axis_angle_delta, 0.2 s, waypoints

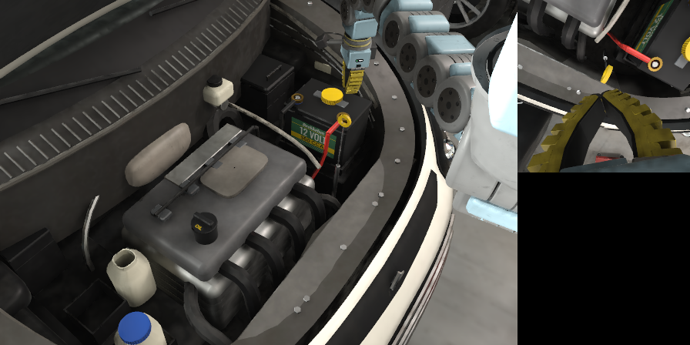R 539 -529 410, 0 0 -100, 67 -75 0, 0. Base. Camera 141 392 1135, 42 -55 -73, -81 -59 -2

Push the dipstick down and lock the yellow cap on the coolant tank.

position: 0.0 0.0 -5.2; rotation: -0.91 -0.42 0.02 0.1
base: 0.0 0.0 0.0
